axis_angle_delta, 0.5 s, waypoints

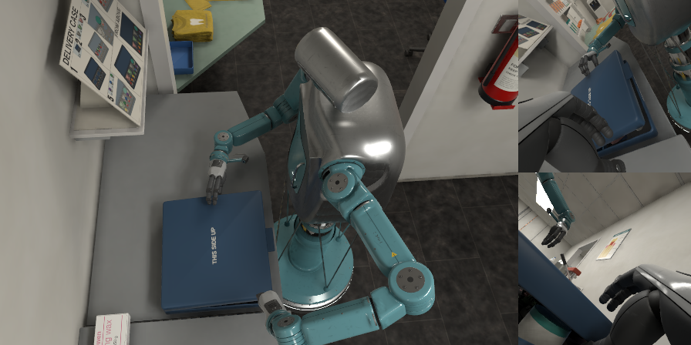R 391 72 87, 12 82 -56, 19 53 82, 56, tips 15 12 124, 21 83 125, 4 82 125. L 241 488 202, 0 0 -100, -38 93 0, 31, tips 15 -24 124, 21 -70 125, 4 -69 125. Base. Camera 337 839 1454, -6 -54 -84, -100 5 4

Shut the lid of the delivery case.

right position: 0.0 -0.5 -0.3; rotation: -0.90 0.09 0.42 0.6; gripper: 5.4; thumb: -0.1 0.2 0.0; index: 0.0 0.0 0.1; middle: 0.0 0.0 0.1
left position: 0.0 0.0 0.0; rotation: 0.17 0.65 -0.74 0.1; gripper: 3.1; thumb: 0.0 0.0 0.0; index: 0.1 0.0 0.0; middle: 0.0 0.0 0.0
base: 0.0 0.0 0.0
